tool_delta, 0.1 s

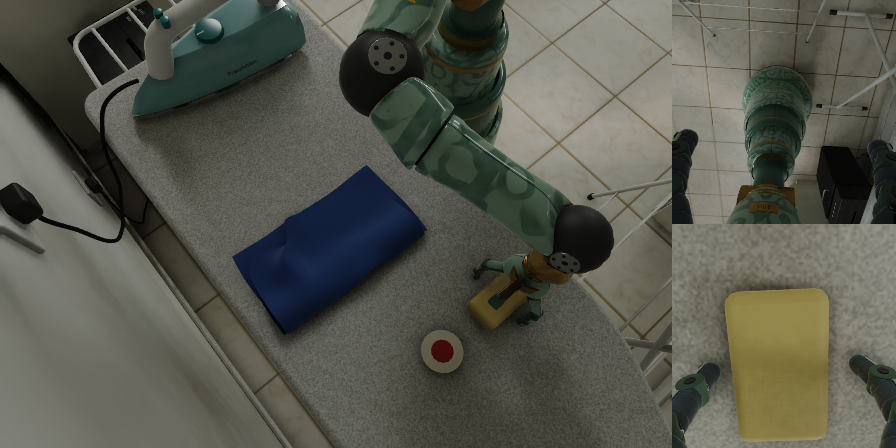R 213 638 141, -14 98 -12, -65 0 76, 66, tips 0 -39 96, 0 39 97. L 468 389 416, 0 100 0, -77 0 -63, 83, tips 0 50 96, 0 -49 97. Camera 1533, 1 94 35, 100 -1 0

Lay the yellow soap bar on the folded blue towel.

R500500500500500500492t500504500i500496500 L500500500500500500500
